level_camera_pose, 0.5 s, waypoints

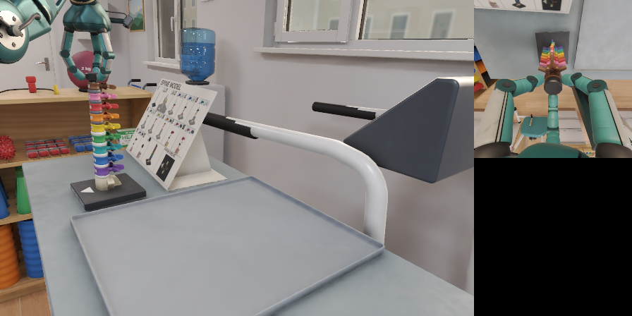R -334 62 780, -1 100 0, 9 0 -100, 34, tips 0 -26 152, 22 13 153, -21 12 153. Base. Camera 1231, 1 31 95, 100 -4 0
R417515445499600500509500400034t500500500i500500500m500500500 B500500500

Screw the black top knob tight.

R417515445499600500513500401037t500499500i502501500m498502500
